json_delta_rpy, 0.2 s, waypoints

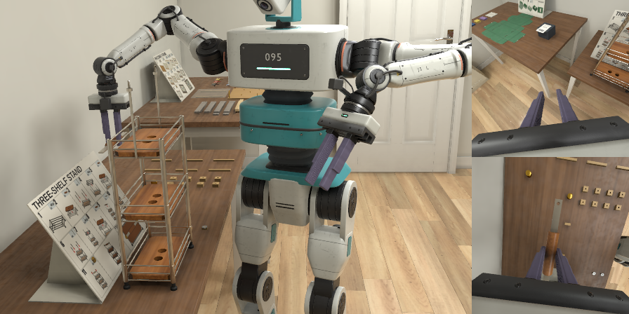R 135 -602 237, 0 1 -100, -33 94 0, 26. L 471 233 322, 57 -29 -77, -46 -89 0, 32. Base. Camera 1500 557 729, -85 -43 -31, -44 90 -4

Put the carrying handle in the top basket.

{"right": {"position": {"x": 15.9, "y": -13.0, "z": 47.3}, "rotation": {"roll": -0.1, "pitch": 0.1, "yaw": -0.1}, "grip": 0.00}, "left": {"position": {"x": 0.2, "y": 0.3, "z": -0.1}}}
